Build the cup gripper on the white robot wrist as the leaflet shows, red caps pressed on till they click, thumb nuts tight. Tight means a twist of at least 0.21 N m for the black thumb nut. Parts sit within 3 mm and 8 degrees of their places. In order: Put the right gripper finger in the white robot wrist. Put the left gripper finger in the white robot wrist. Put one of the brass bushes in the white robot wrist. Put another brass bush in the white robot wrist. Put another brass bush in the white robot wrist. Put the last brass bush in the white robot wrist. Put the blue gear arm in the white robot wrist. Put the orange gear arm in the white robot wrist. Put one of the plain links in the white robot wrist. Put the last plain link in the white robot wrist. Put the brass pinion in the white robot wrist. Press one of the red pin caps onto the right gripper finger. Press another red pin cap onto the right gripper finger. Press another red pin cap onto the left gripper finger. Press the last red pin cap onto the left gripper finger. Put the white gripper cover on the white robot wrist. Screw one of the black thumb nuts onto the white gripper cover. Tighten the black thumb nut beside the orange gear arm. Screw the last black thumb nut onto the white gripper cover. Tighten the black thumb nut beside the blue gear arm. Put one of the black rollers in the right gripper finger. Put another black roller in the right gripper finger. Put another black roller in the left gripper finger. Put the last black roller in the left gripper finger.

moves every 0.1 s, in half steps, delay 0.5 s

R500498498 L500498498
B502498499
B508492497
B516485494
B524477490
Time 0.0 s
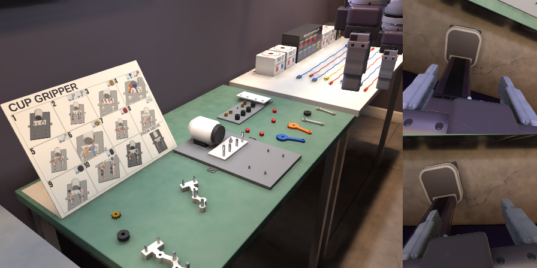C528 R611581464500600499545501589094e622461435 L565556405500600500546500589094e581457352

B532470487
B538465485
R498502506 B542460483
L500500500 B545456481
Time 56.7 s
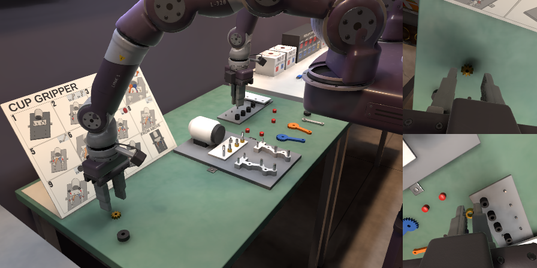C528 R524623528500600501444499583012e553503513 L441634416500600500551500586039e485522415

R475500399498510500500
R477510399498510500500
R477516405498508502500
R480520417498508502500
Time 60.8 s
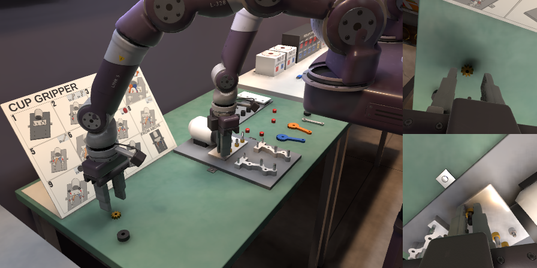C528 R510638474500600500460500592012e544518478 L440634416500600500551500586039e485522415

hold
hold
hold
R504476500
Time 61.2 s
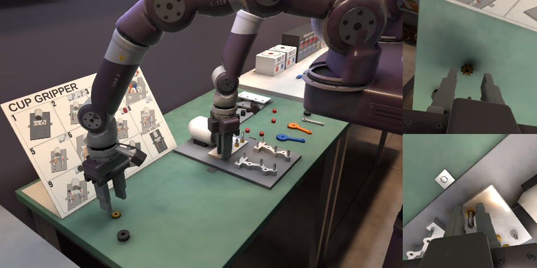C528 R511639474500600500460500592020e544520478 L441634416500600500551500586039e485522415

R504452500
R506432502500502500500
R514426507500504500508
R535446518500512500500
R559474531500522498500
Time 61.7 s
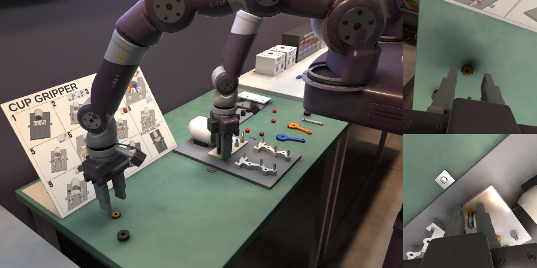C528 R511639474500600500460500592020e544518478 L441634416500600500551500586039e485522415

R578496542500528498500
R590506546500532500500
R594510549500534500500
R594512549500534498500
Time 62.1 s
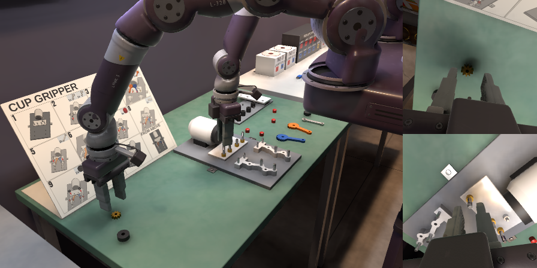C528 R513625475499600500462500593028e548505480 L441634416500600500551500586039e485522415

R594514549500534498500
R594512549500534500500
R592512548500534500500
R592512548500534498500
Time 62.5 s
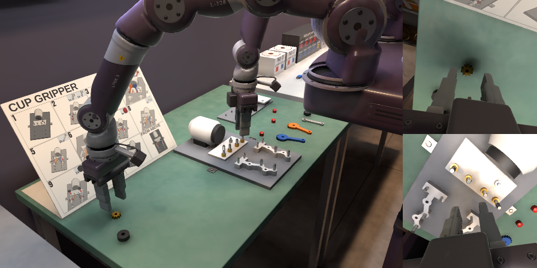C528 R530624484499600500484500599028e552500486 L441634416500600500551500586039e485522415

R588514546500532498500
R578516540500528500500
R557524527502520500500
R531530516502510500500
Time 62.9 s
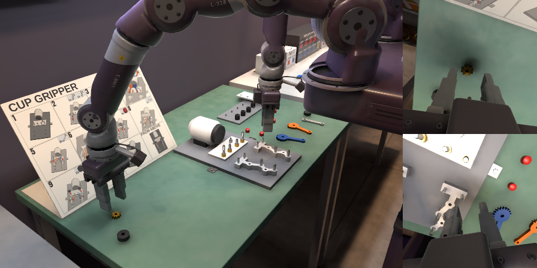C528 R549627495499600500510500600028e556500496 L441634416500600500551500586039e485522415

R514520507
hold
hold
hold
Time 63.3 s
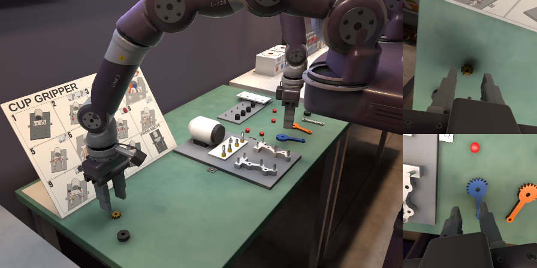C528 R567630504500600499532501595028e559505508 L441634416500600500551500586039e485522415

R506512498
R506524494
R506532494e480536499 Le502502500
R504534496
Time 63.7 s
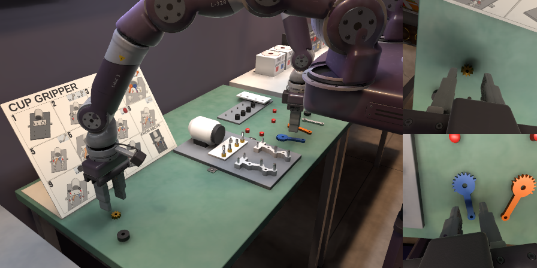C528 R569634505500600500535500594028e558508509 L441634416500600500551500586039e485522415

R504528498
R504518500
R504508500
R502502500
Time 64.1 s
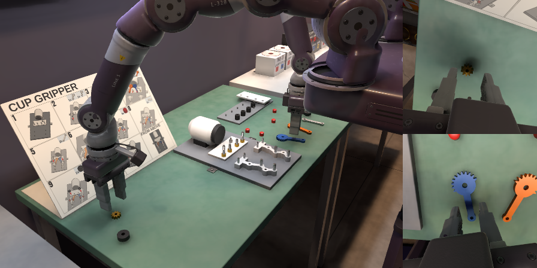C528 R570638504500600500534500594028e556513509 L441634416500600500551500586039e485523415

hold
hold
R502500500500500500471
hold
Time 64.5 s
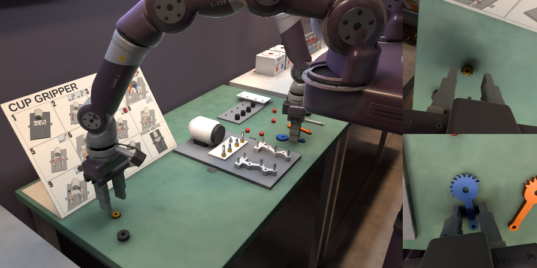C528 R570643504500600500534500594028e555518509 L441634416500600500551500586039e485523415

R504498500
hold
hold
hold
